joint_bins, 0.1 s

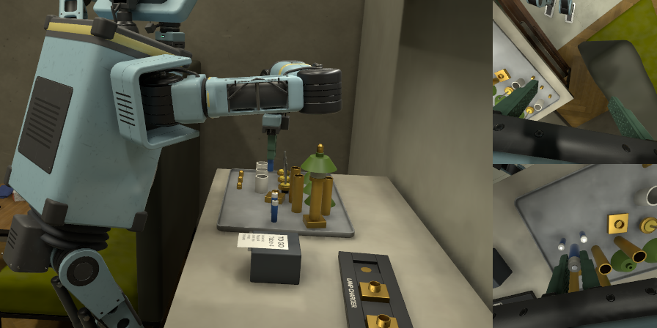R joints 116 45 -97 116 -86 86 -60, 427 -184 1013, 1 0 -100, 76 65 1, 17. L joints 4 139 37 119 138 -79 47, 353 249 1213, 0 0 -100, 0 100 0, 110. Torso joints 468. Base. Camera -516 -1195 1382, 62 73 -28, 77 -63 4

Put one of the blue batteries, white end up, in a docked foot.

129 142 127 139 128 130 135 29 128 128 128 128 128 128 128 255 128 128 128 128
